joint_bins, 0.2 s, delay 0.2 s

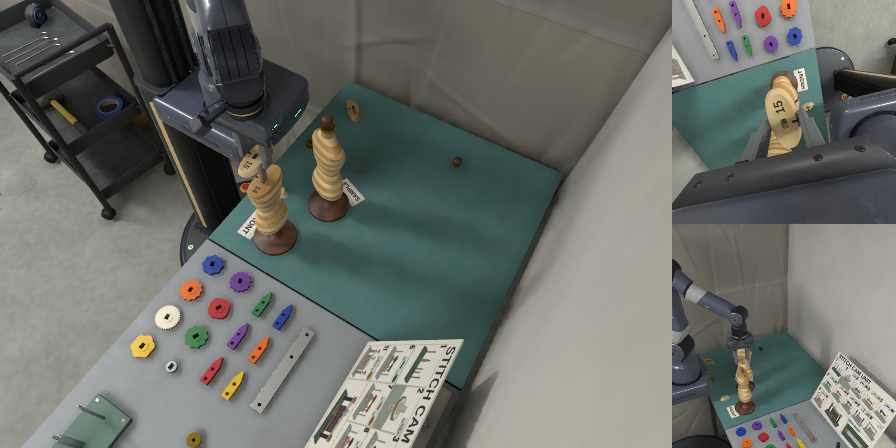R joints 40 6 107 0 67 -132, 296 -195 307, 0 0 -100, -100 -3 0, 41. Torso joints 590. Base. Camera 727 -592 986, -28 44 -85, 84 55 1

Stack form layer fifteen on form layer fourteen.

126 128 130 128 126 130 86 128 128 128 128
